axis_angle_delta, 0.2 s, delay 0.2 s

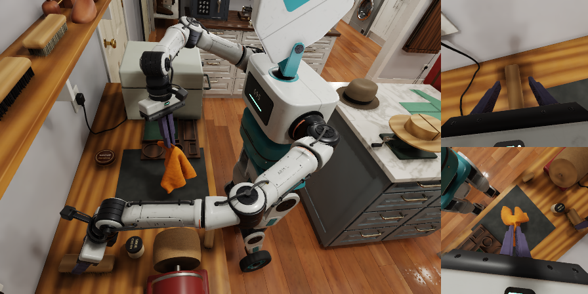R 456 47 259, -8 15 -99, 88 48 0, 7. L 742 271 86, 46 -13 -88, -27 -96 0, 78. Base. Camera 529 623 830, -29 -65 -71, -95 30 11

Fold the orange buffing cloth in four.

right position: -2.0 6.7 -0.9; rotation: 0.35 0.20 0.91 6.3; gripper: 0.5
left position: 0.0 0.0 0.0
base: 0.0 0.0 0.0
